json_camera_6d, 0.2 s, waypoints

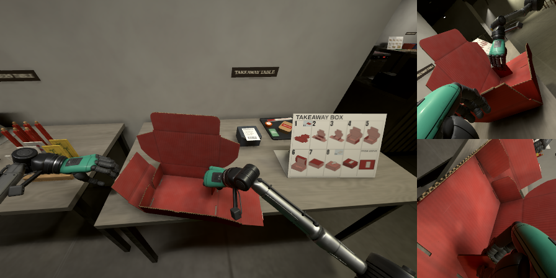R 24 191 611, 10 42 90, -98 -13 16, 0, tips 16 41 124, 20 54 125, 4 52 125, -12 49 121, -27 49 109. L -375 152 547, 43 64 64, -88 46 12, 49, tips 14 -15 124, 21 -79 125, 4 -79 125, -13 -79 122, -28 -81 110. Base. Head -5 35. Camera 1367, 1 -78 -63
{"right": {"position": [0.024, 0.191, 0.611], "rotation": [-0.181, 0.900, -0.397, -0.979, -0.126, 0.161], "gripper": 0.000, "thumb": [0.016, 0.041, 0.124], "index": [0.020, 0.054, 0.125], "middle": [0.004, 0.052, 0.125], "ring": [-0.012, 0.049, 0.121], "little": [-0.027, 0.049, 0.109]}, "left": {"position": [-0.375, 0.152, 0.547], "rotation": [0.220, 0.612, -0.759, -0.878, 0.464, 0.120], "gripper": 0.049, "thumb": [0.014, -0.015, 0.124], "index": [0.021, -0.079, 0.125], "middle": [0.004, -0.079, 0.125], "ring": [-0.013, -0.079, 0.122], "little": [-0.028, -0.081, 0.110]}, "base": [0.000, 0.000, 0.000], "head": [-0.086, 0.612]}

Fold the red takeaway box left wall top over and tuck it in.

{"right": {"position": [0.024, 0.192, 0.611], "rotation": [-0.182, 0.900, -0.396, -0.979, -0.127, 0.161], "gripper": 0.000, "thumb": [0.019, 0.078, 0.103], "index": [0.019, 0.029, 0.112], "middle": [0.005, 0.042, 0.120], "ring": [-0.011, 0.041, 0.117], "little": [-0.027, 0.050, 0.109]}, "left": {"position": [-0.376, 0.152, 0.547], "rotation": [0.211, 0.613, -0.761, -0.879, 0.459, 0.126], "gripper": 0.049, "thumb": [0.015, -0.015, 0.124], "index": [0.021, -0.078, 0.125], "middle": [0.004, -0.079, 0.125], "ring": [-0.013, -0.079, 0.122], "little": [-0.028, -0.081, 0.110]}, "base": [0.000, 0.000, 0.000], "head": [-0.086, 0.612]}
